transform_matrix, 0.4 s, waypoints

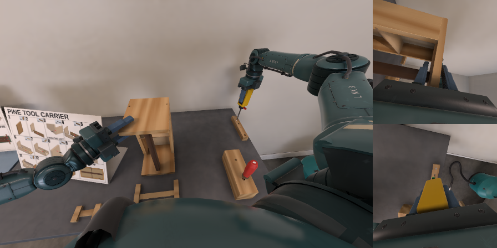R 504 -575 192, -1 -1 -100, 7 -100 1, 42. L 451 -6 291, 41 -91 0, 0 0 100, 32. Base. Head -26 45. Camera 103 -35 591, 64 -31 -70, -44 -90 0
right matrix: 0.998 0.066 -0.010 0.504 0.066 -0.998 -0.006 -0.575 -0.010 0.005 -1.000 0.192; gripper: 0.042
left matrix: 0.911 0.003 0.412 0.451 0.412 0.002 -0.911 -0.006 -0.003 1.000 0.000 0.291; gripper: 0.032
base: 0.000 0.000 0.000
head: -0.450 0.781

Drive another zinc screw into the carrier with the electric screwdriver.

right matrix: 0.998 0.066 -0.010 0.504 0.066 -0.998 -0.006 -0.575 -0.010 0.005 -1.000 0.190; gripper: 0.032
head: -0.449 0.781
